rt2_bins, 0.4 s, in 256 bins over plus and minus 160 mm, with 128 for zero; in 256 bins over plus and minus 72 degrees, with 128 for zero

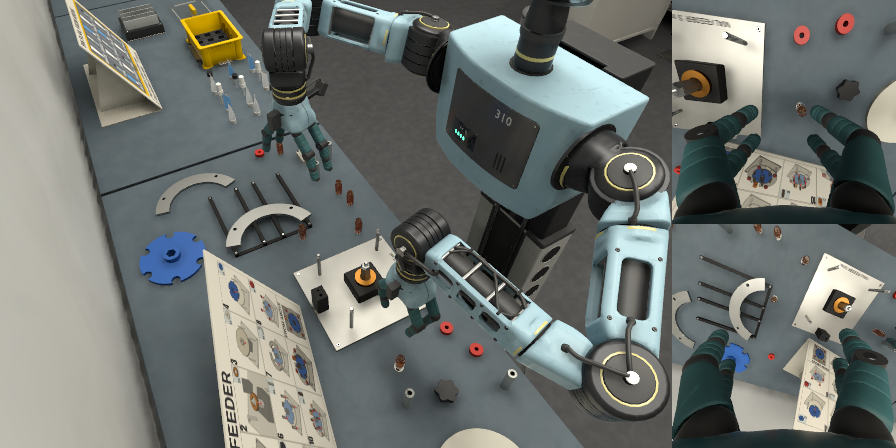R 399 -202 1151, 0 0 -100, -34 94 0, 112, tips 19 -66 131, 19 66 131, -19 66 131, -19 -66 131. L 350 123 993, 0 -1 -100, -7 100 -1, 53, tips 19 35 131, 19 -35 131, -19 -35 131, -19 35 131. Base. Camera 666 448 1753, -31 -57 -76, -87 49 -2

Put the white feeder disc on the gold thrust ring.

0 128 129 128 128 128 128 0 128 128 128 128 128 128 128 128 128 128 128 128 132 197 126 128 128 133 132 128 128 128 128 128 128 128 128 128 128 128 128 128 128 128
